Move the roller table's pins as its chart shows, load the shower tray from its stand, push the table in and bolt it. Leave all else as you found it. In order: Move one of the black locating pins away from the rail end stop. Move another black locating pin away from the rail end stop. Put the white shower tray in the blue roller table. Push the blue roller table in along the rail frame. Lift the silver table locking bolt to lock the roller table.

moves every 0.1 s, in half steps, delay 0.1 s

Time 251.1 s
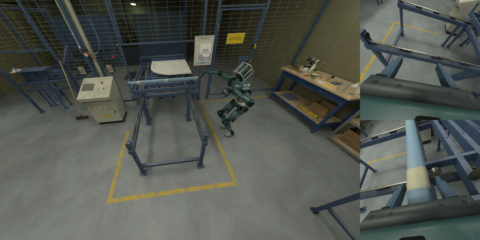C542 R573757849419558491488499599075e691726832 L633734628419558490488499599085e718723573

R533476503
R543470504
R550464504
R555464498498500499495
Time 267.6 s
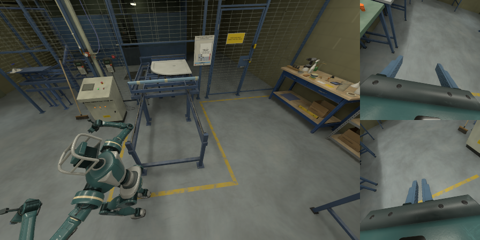C542 R248735474421561508512502599011e344747497 L236733294418557496494499600085e317723234

B543496454
B547495449
B551495444
B555495439
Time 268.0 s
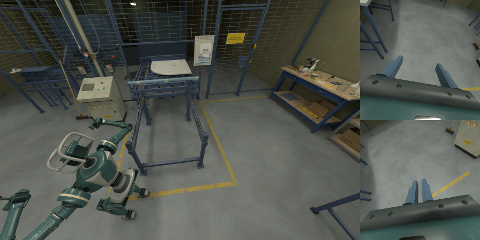C542 R245735490424561521528502596011e344747497 L204733314419558509510499599085e281723240

B559494436
B562493432
B565492429
B567492427
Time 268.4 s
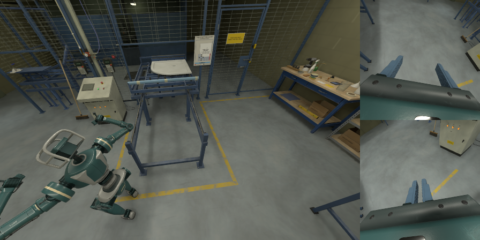C542 R246735510429561535547502588011e344747498 L171734346422558525530499595085e232723258

B569492425
B571492422
B572491421
B572491421
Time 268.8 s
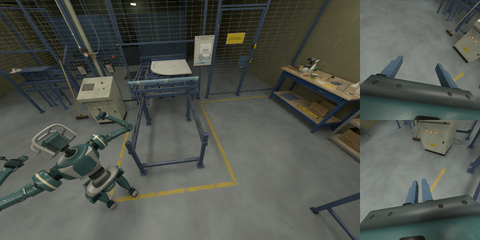C542 R251735533439561551566502575011e344747498 L141734391430558542551499586085e180723291

B573491420
B573491420
B572491421
B571492423
